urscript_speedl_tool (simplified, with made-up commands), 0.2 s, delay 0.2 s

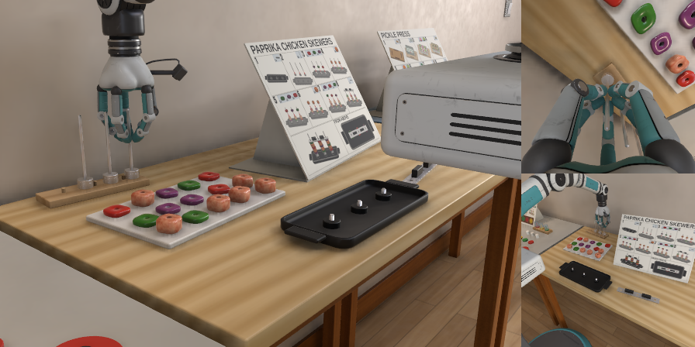R -247 234 1038, 0 100 0, -74 0 -67, 13, tips 0 -16 145, 13 -4 144, 8 11 144, -8 12 144, -13 -4 145. Base. Camera 334, 0 29 96, 100 0 0

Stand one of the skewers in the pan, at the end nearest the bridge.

speedl(in_tool([0.000, 0.000, 0.000, 0.00, 0.00, 0.00]), a=5)
rq_move(236)
set_thumb([0.000, -0.008, 0.018])
set_index([0.016, -0.006, 0.024])
set_middle([0.014, 0.025, 0.023])
set_ring([-0.013, 0.018, 0.021])
set_little([-0.028, -0.008, 0.023])
set_base([0.000, 0.000, 0.00])
